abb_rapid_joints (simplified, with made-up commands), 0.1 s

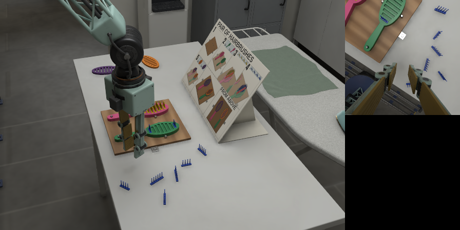R joints 11 38 106 1 36 -40, 764 -139 973, 1 1 -100, 46 -89 -1, 37. Torso joints 153. Base. Camera 577 -1039 1779, 26 76 -60, 95 -32 1
MoveAbsJ [11.0,37.8,106.4,1.3,35.5,-39.6], v10, fine, tool0;
g_MoveTo 36.5;
Set_torso [153.2];
Set_base [0.0,0.0,0.0];

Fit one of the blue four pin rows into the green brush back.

MoveAbsJ [14.3,37.2,108.7,-0.3,34.3,-50.5], v300, fine, tool0;
Set_base [0.0,-0.1,0.0];
